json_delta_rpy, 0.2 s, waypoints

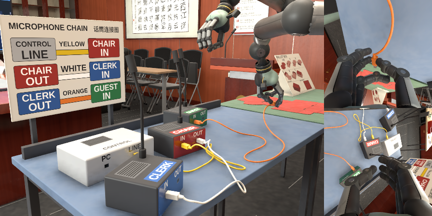R 690 36 1121, 27 57 -78, 59 54 60, 4, tips 0 -12 145, 23 10 147, 0 10 147, -23 10 147. L 443 -173 890, -29 -29 -91, 94 -28 -21, 7, tips 0 3 141, 23 -23 147, 0 -21 148, -23 19 112. Base. Camera 559 1099 1135, 27 -94 -22, -96 -27 0

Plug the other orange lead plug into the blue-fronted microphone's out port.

{"right": {"position": {"x": 0.6, "y": 3.3, "z": -1.0}, "rotation": {"roll": -0.3, "pitch": 0.1, "yaw": 0.0}, "thumb": {"thumb_x": 0.0, "thumb_y": -0.6, "thumb_z": 0.3}, "index": {"index_x": 0.0, "index_y": 0.3, "index_z": 0.1}, "ring": {"ring_x": 0.0, "ring_y": 0.3, "ring_z": 0.1}}, "left": {"position": {"x": -0.2, "y": 2.2, "z": 0.4}, "rotation": {"roll": -0.6, "pitch": 0.4, "yaw": 0.0}, "grip": 0.00, "thumb": {"thumb_x": 0.0, "thumb_y": -7.5, "thumb_z": -3.8}, "index": {"index_x": 0.0, "index_y": 0.1, "index_z": 0.1}, "middle": {"middle_x": 0.0, "middle_y": 12.1, "middle_z": -3.2}, "ring": {"ring_x": 0.0, "ring_y": -0.3, "ring_z": -0.3}}, "base": {"forward": 10.2, "left": 12.4, "turn_left": 4.8}}
